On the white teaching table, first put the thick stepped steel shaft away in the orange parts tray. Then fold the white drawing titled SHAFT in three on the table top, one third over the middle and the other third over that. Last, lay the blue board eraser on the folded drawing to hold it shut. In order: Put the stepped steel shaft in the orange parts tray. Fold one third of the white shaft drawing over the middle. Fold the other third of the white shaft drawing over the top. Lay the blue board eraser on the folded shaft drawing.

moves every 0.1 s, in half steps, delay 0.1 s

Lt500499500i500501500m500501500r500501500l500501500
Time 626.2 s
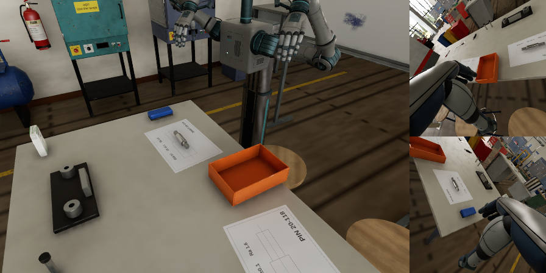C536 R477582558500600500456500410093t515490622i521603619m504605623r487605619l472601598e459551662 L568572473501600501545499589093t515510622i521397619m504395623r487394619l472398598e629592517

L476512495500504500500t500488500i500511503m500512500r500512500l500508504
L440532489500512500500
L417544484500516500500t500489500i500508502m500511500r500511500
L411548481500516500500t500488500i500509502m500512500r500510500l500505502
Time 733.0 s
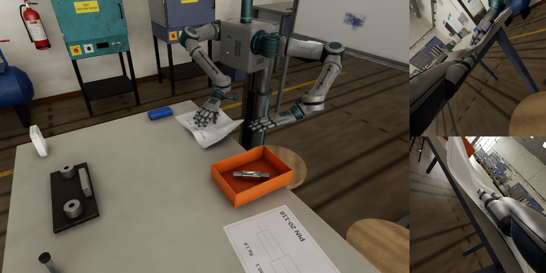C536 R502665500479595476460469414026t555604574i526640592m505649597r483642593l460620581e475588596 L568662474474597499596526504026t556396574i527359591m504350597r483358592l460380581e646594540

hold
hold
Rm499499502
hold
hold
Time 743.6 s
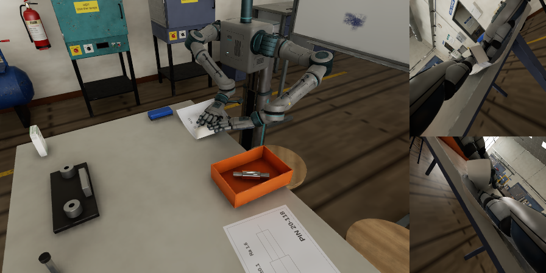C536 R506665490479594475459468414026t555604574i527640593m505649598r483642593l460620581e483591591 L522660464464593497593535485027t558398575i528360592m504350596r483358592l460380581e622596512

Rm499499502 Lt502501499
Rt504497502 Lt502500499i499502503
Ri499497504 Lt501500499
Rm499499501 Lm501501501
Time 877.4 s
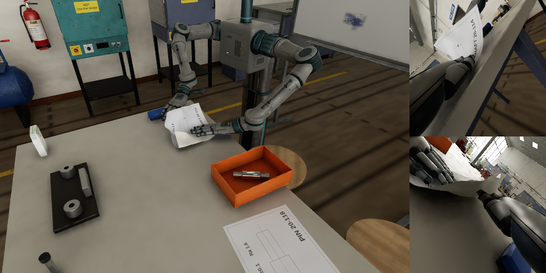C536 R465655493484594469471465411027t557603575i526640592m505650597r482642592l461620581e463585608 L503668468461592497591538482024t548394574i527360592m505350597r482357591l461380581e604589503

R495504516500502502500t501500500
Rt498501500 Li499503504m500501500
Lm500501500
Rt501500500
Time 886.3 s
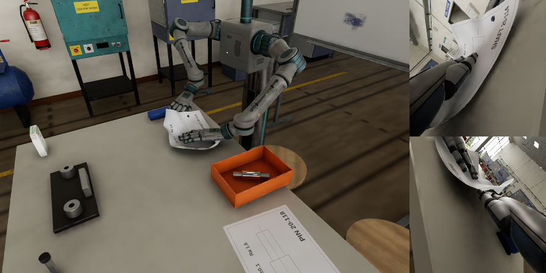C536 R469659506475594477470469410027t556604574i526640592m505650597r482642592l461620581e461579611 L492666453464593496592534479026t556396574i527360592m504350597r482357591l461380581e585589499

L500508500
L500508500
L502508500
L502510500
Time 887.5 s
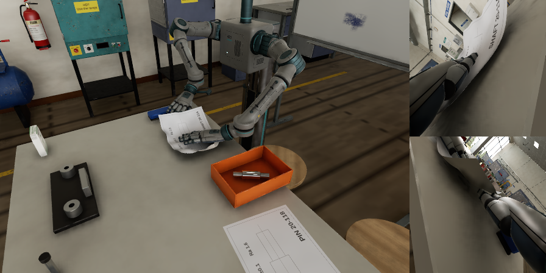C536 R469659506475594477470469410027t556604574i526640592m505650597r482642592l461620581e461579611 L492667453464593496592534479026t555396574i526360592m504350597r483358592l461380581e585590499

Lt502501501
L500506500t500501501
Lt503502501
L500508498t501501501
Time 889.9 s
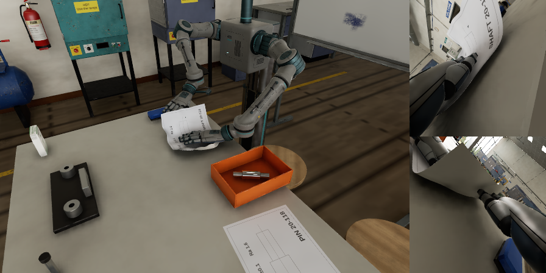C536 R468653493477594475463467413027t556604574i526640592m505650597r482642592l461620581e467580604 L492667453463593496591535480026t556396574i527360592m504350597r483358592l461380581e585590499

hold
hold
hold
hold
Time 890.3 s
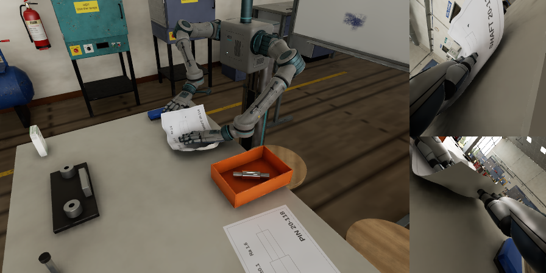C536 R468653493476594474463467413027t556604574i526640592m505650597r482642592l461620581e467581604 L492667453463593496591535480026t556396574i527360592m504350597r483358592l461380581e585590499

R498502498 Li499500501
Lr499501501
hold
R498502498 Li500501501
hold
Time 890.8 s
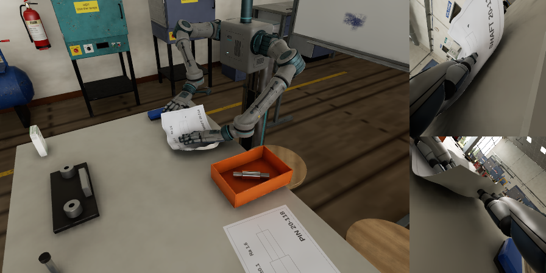C536 R468653493476594474463467413027t556604574i526640592m505650597r482642592l461620581e467581604 L492667453463593496591535480026t556396574i527360592m504350597r482359593l461380581e585590499

hold
R500502498
hold
R498502500 L500512502t503504503
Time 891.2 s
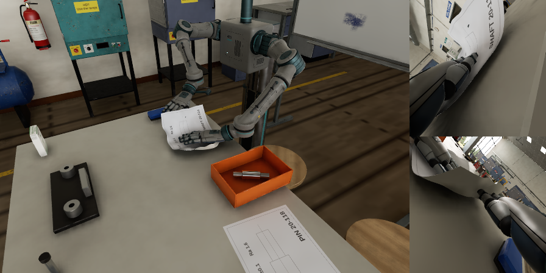C536 R468653493476594474463467413027t556604574i526640592m505650597r482642592l461620581e467581604 L492667453463593496591535480026t556396574i527360592m504350597r482359593l461380581e585590499

R498502508 L499510510
R495500520 L497510520
R492500530 L492510532r501500500
R492500534e479492527 L492510538t503503504
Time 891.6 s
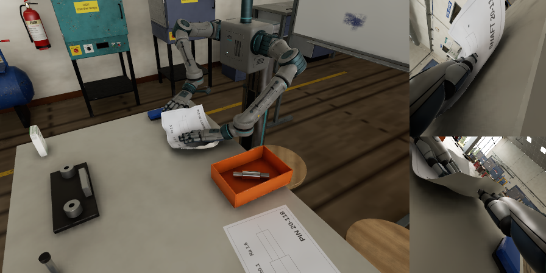C536 R467653496476594474463467413027t556604574i526640592m505650597r482642592l461620581e465580606 L492667456463593496591536480026t555397574i526360592m504350597r482359593l461380581e586589499

R492500538e476492531 L492510542t504503503
R490502540 L492510544t503503503
R490502540 L492510544t504503503
R492502540 L492510542
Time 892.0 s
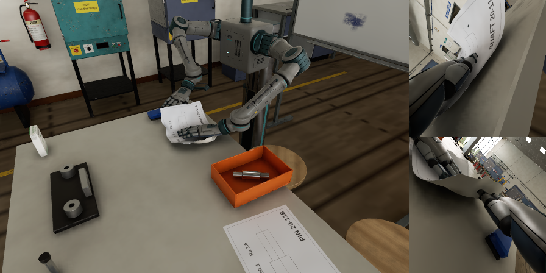C536 R465653505476594474463466413026t556604574i526640592m505650597r482642592l461620581e461578612 L490667465463593496591535480026t555396574i526360592m504350597r482359593l461380581e589588499

R492502536 L492510536i501500500
R492502530 L494510532
R495502520 L497510524
R495502512 L497510514t504504502
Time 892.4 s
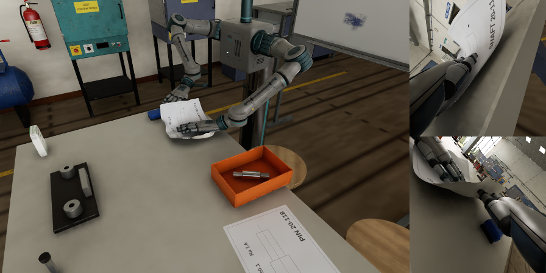C536 R464653512476594474463466413026t556604574i526640592m505650597r482642592l461620581e457575618 L488667472463593496591535480026t555396575i527360592m504350597r483359593l461380581e592587500

L498510506
hold
L500510502t503503503
R500500500
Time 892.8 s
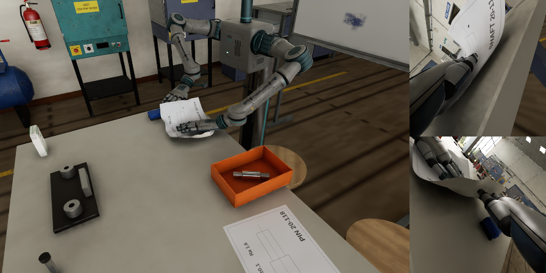C536 R463653513476594474463467413026t556604574i526640592m505650597r482642592l461620581e457575620 L488667474463593496591535480027t555397574i527360592m504350597r483359593l461380581e592587500

Lt501502503
Lt499501503
Lt497501503
Lt495500504i499500500
R506498492500502498500 Lt495500504
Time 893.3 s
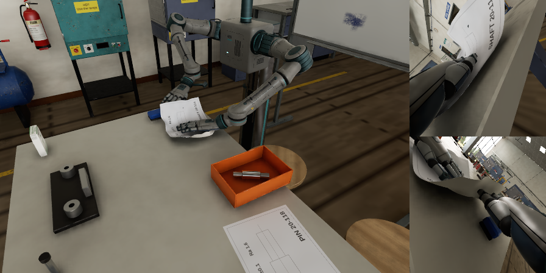C536 R464653513476594474463467413026t556604574i526640592m505650597r482642592l461620581e457575620 L488667474463593496591535480026t553396574i527360592m504350597r483359593l461380581e592587500

R515496483498504498500
R521494477496506498500 Lt499502503i501501501
R523496477494508498500e511508479
R523498479496508498500e511510479
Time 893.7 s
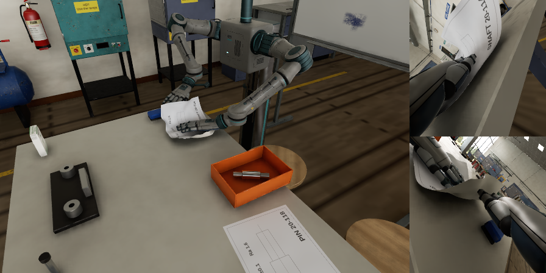C536 R466652511477594473460466415026t555604574i526640592m505650597r482642592l461620581e458575617 L488667474463593496591536479025t551395575i526359592m504350597r483359593l461380581e592587500

R523500477496506498500 Lt498501503
R521502475496506498500 Lt499501502m500500499
R519506475496506500500 Lm500500499
R519508473498506500500 Lt499501502
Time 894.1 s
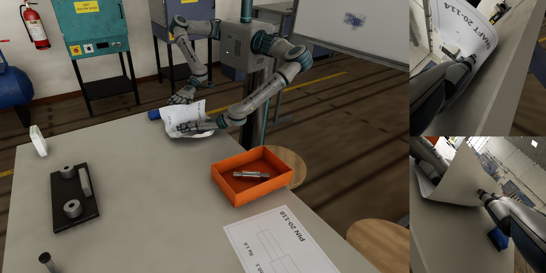C536 R472651506477593471455464418026t555604574i526640592m505650597r482642592l461620581e461577612 L488668474463593496591535479025t551395575i527360592m504350597r483359593l461380581e592587500

R517508475500504500500 Lt500502502
R511506483500502500500
R502504492 L500508498m500500501
Lt500501503
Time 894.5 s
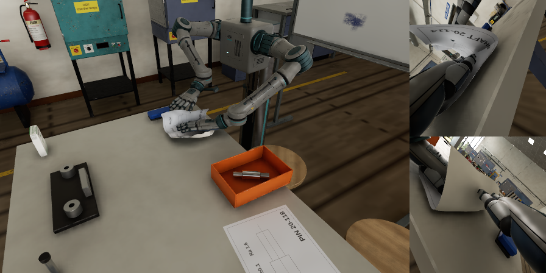C536 R475652501476593471452463420026t556604574i526640592m505650597r482642592l461620581e465578607 L488668474463593496591535479025t551395574i527360592m504350596r483359593l461380581e592587500

hold
R500500498
Li501501502
R496502492502500500500 Lt498501502
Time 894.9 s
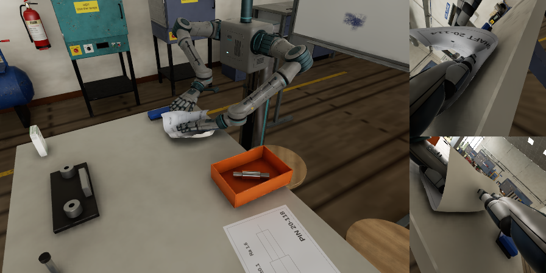C536 R475653501476593471452463420026t556604574i526640592m505650597r482642592l461620581e465578606 L488668474463593496591535479025t551395574i527360592m504350597r483359593l461380581e592587500

R491502482504500498500 L500510498t499501502
R489502475506498496500
R487502473508496496500 L500510498t500502502i501500500
R485504475508498494500i499500500
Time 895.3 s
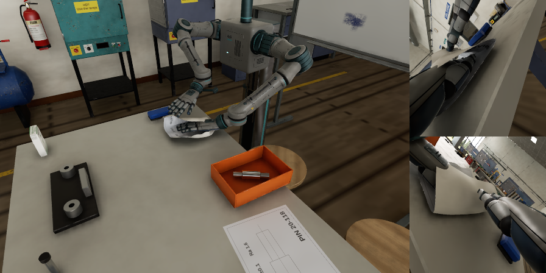C536 R474653498478594474452466419026t556604574i528640592m505650597r482642592l461620581e467579605 L488668474463593496591535480025t550395574i527359592m504350597r483359593l461380581e592587500

R487504477506498494500
R485504479506496494500
R485504479506494494500
R489504483504496496500 L500510498
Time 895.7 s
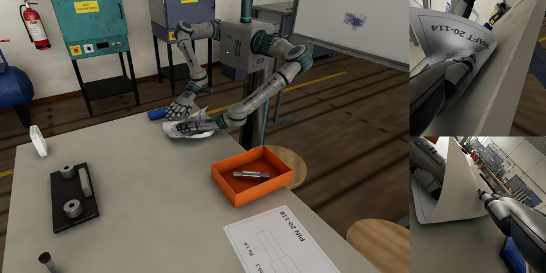C536 R472653493482596479453473416026t556604574i527640592m505650597r482642592l461620581e468582603 L488668474463593496591535480025t549395574i527359592m504350597r483359593l461380581e592587500

Li500501500
hold
Li500503502m500501500
hold
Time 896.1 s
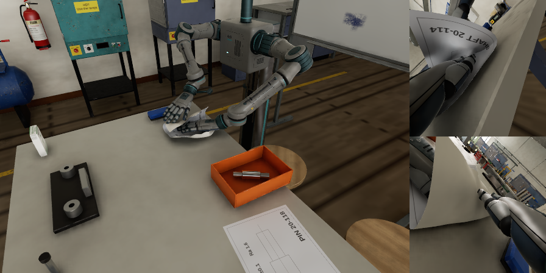C536 R470654492484597480454475415026t556604574i527640592m505650597r482642592l461620581e469583602 L488668474463593496591535480025t550395574i527359591m504350597r483359593l461380581e592587500

R498500496502502498500 Li500503503
R495500490504508496500 Li500502503
R495500484506512494500
R495498480506512494500 Lt501501503m500500501
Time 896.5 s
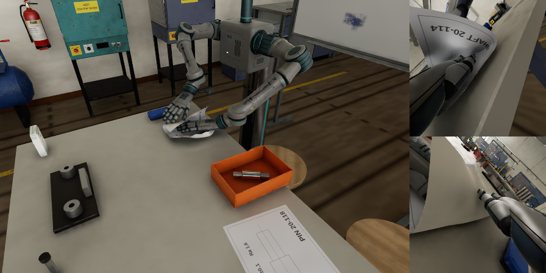C536 R470654491485597482452477416026t556604574i527640592m505650597r482642592l461620581e470583601 L488668474463593496591535480025t549395574i527360591m504351597r483359593l461380581e592587500

R495498484506510496500 Li500503503
R496500492 Li499502503m500499500
Lr499500500
Li499502504
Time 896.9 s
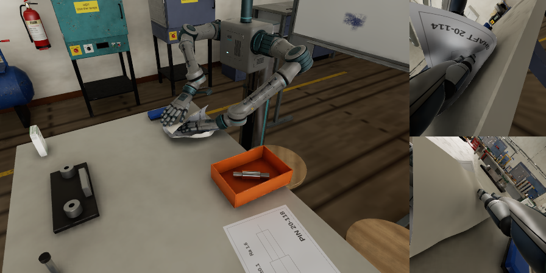C536 R469653488487598487445482418026t556604574i527640592m505650597r482642592l461620581e474585597 L488668474463593496591536479024t550395574i527360592m504350597r483359592l461380581e592587500

Lt500502503
Ri499496505m500497503 L500510498
Ri498495506m500493508 Li500502503
Ri498495506m500493508 Lt499501503i500502502r501500500
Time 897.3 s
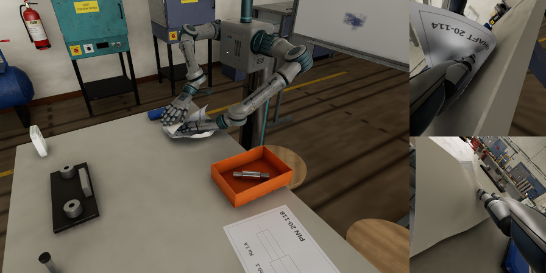C536 R469653488487598487445481418026t556604574i527640593m505650597r482642592l461620581e474585597 L488668474463593496591536479025t549395574i526360592m504350597r482359592l461380581e592587500

Ri499494507m500492508 Li501502501
Ri499493507m500497503 Lt500501502
Ri500493507 Lt501502502
Rm500499501 Li501502501
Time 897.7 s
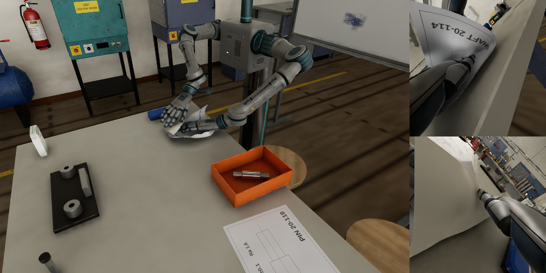C536 R469653488486598487445481418018t556604574i525633601m505641607r482642592l461620581e474585597 L488668474463593496591536479024t549394574i526360592m504350597r483358592l461380581e593587500

Rm500499501
Rm500499500 Li501503502
hold
Rm500499500 Li500503504r499500501
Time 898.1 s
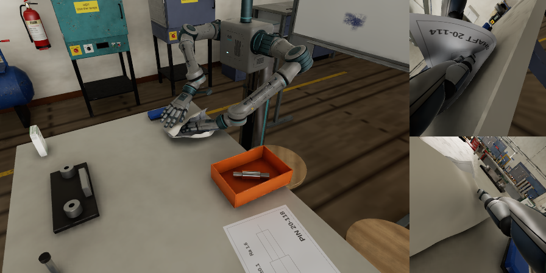C536 R469653488486598487445481418016t556604574i524629604m505640607r482642592l461620581e474585597 L488668474463593496591536480024t549395574i527360592m504350597r483358592l461380581e592587500

Ri500499501m500497502 Li500504505
hold
Li501502503
Lr500500499
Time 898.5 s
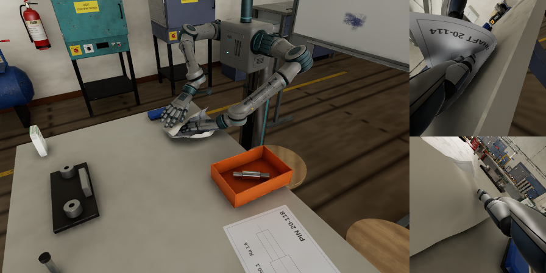C536 R469653488486598487445481418014t556604574i524629605m505637609r482642592l461620581e474585597 L488668474463593496591536480024t549395574i527360592m504350597r482358592l461380581e593587500

R500506498
R500510498
R498512496
R496512496
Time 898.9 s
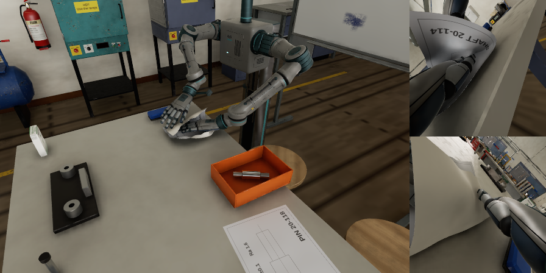C536 R469654488487598487445481418014t556604574i524628605m505637609r482642592l461620581e474585597 L488668474463593496591536480025t549395574i527360592m504350597r482358592l461380581e593587500

R498512498
R500512498
R500510496
R498510496
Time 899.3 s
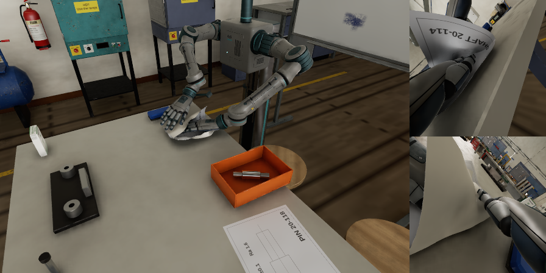C536 R469656488486598486445481418014t556604574i524628605m505637609r482642592l461620581e474586597 L488668474463593496591536480025t549395574i527360592m504350597r482358592l461380581e593587500

R498512498
R498512498
R498512498
R498512496
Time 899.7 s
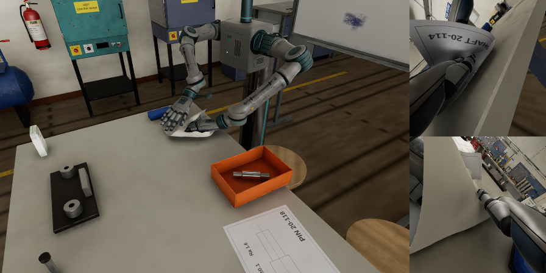C536 R469657487486598486446481418014t556604574i524628605m505637609r482642592l461620581e475587597 L488668474463593496591536480025t549395574i526360593m504350597r482357592l461380581e592587500

R498512496502502498500
R498502498500500500500 L498502498500500500500
R498500500502500500500
hold
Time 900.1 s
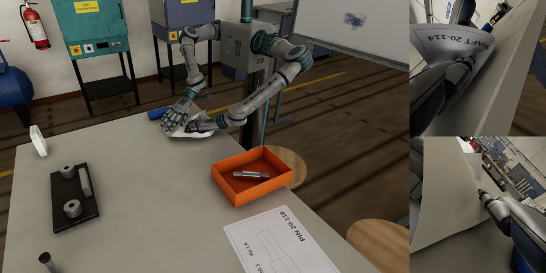C536 R469658487486598485446480419014t556604574i524628605m505637609r482642592l461620581e475588597 L488667474463593497591536481025t549395575i527361593m504350597r482358592l461380581e593587500

Li501501501
Lt501501501
hold
Li501501500r500500499
R500504498502500498500 Lr500500499
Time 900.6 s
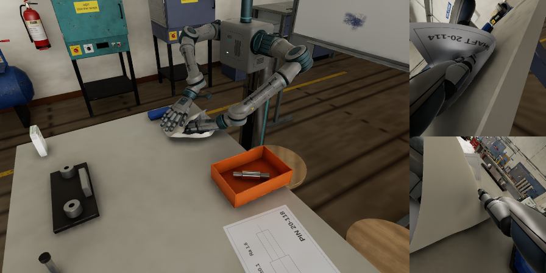C536 R469658487486598486445480419014t556604574i524628605m505637609r482642592l461620581e475587596 L488667474463593497591536481025t550395575i527361593m504350597r482358592l461380581e593587500

R500506498 Li501500500
R498506500 Li501501501r501501500
R498508500 Lt501501501i502500500r501501500
Lm500500499
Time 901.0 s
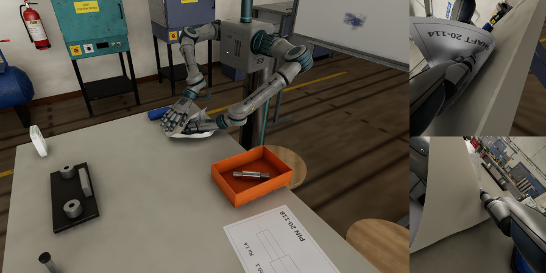C536 R469658487487598486445481419014t556604573i524628605m504637609r482642592l461620581e475588596 L488667474463593497591536481024t550395574i527361593m504350597r483359593l461380581e593587500

Li501500501m500500499
Lr500499499
hold
Li501500500
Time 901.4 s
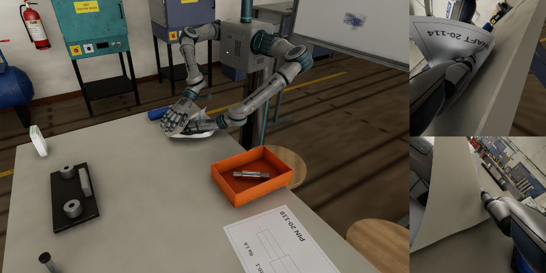C536 R469658487486598486445481419014t556604573i524628605m504637609r482642592l461620581e475588596 L488668474463593497591536481025t550395574i527360593m504350597r483360593l461380581e593587500

hold
Li502500499
R500508500 Lm500500501r500499500
R500510500 L500502498
L506498496i502499499
R498510500 L512496493498502498500r500499499
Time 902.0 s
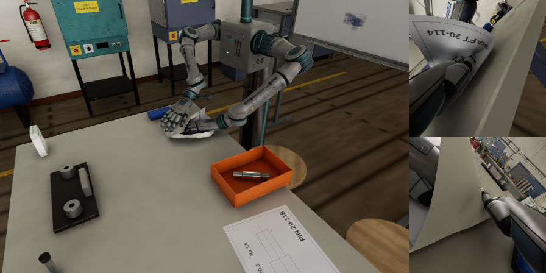C536 R469658487486598485445480419014t556604573i524629605m504638608r482642592l461620581e475588596 L488667474463593497591536481024t550395574i527361593m504350597r483360594l461380581e593587500

L521496487498504498500m500500499r500498498
L525494481496504500500m500499499
L525494475496504500500t504500500i499500500m500500499
L523494471496502498500r499499499
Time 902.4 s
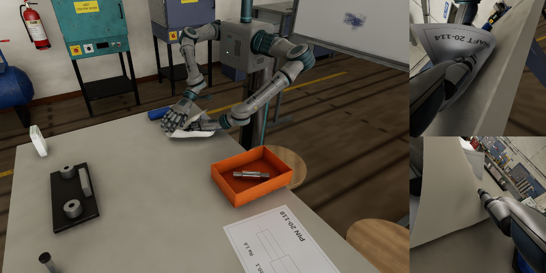C536 R469659487486598485445480419015t556604574i524629604m505639607r482642592l461620581e475588596 L492666471464593496592534479026t550396575i528360592m504350597r483359593l461380581e595586501

L522496469496500496500t504500499r499499499
R498506500 L522496467494500496500
L520496463494500498500
L516496461496500498500
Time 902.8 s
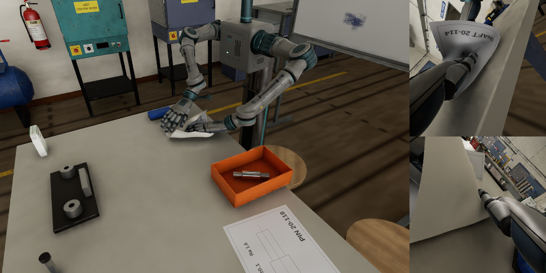C536 R469659487486598485445480419015t556604574i524629604m505639607r482642592l461620581e475588596 L498665465467594493592531476025t555396574i527360592m504350596r482358592l461380581e597585501

L514498461496500498500
L512500461
L510498458496500500500
L510498462496500498500
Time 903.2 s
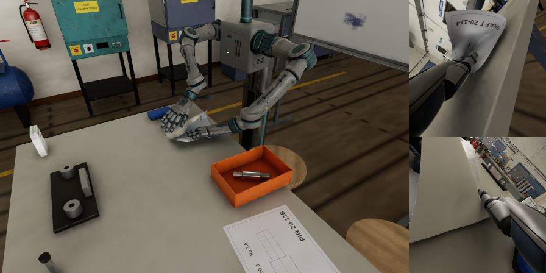C536 R469659487486598486445480419015t556604574i524629604m505639607r482642592l461620581e475588596 L501664456467594490592529476026t555396574i527360592m504350596r482358592l461380581e596585501

L505498478
hold
hold
hold
hold
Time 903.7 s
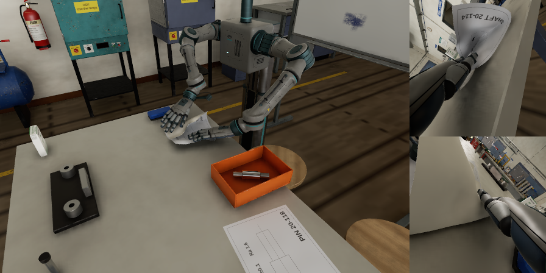C536 R469659487486598486445480419015t556604574i524629604m505639607r482642592l461620581e475588596 L503663451468594488593528475026t555396574i527360592m504350596r482358592l461380581e594585500

L497506488506504502500
L495510478510508504500
L493514474512508505500
L493514476510508504500t501501501
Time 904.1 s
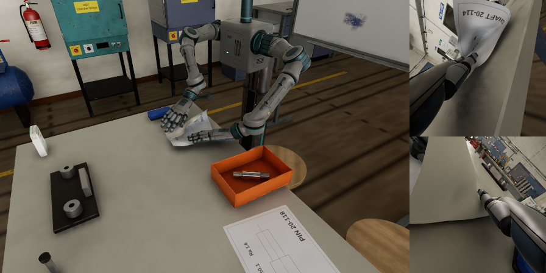C536 R469659487486598486445480419015t556604574i524629604m505639607r482642592l461620581e475588596 L502664449466594494591531473025t555396574i527360592m504350596r482358592l461380581e590587500

L497510486
L498506494502502500500
hold
hold
